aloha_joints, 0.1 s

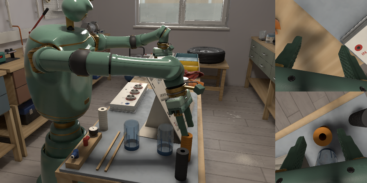R joints 112 35 -110 51 -109 81 9, 713 -378 140, 33 -10 -94, -26 -96 1, 56. L joints 91 51 -64 95 137 -138 33, 532 307 163, 0 0 -100, -87 -49 0, 68. Torso joints 254. Base. Camera 708 -1091 539, -22 91 -36, 97 23 0
[1.589, 0.888, -1.124, 1.654, 2.397, -2.410, 0.581, 0.61, 1.954, 0.617, -1.912, 0.896, -1.895, 1.406, 0.152, 0.51, 0.254, 0.000, 0.000, 0.000]

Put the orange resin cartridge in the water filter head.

[1.589, 0.889, -1.124, 1.655, 2.397, -2.410, 0.581, 0.61, 1.900, 0.617, -1.896, 0.882, -1.892, 1.349, 0.171, 0.51, 0.254, 0.000, 0.000, 0.000]
